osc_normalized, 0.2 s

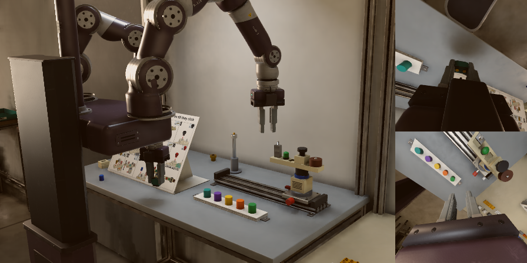R 419 -312 284, 0 0 -100, 78 -62 0, 25. L 260 51 75, 1 0 -100, -32 95 0, 31. Base. Camera -698 -1128 623, 68 69 -24, 70 -71 -3

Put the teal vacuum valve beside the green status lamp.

[0.000, 0.000, 0.000, 0.000, 0.000, 0.000, 0.46, 0.002, 0.001, 0.229, 0.000, 0.000, 0.000, 0.55, 0.000, 0.000, 0.000]
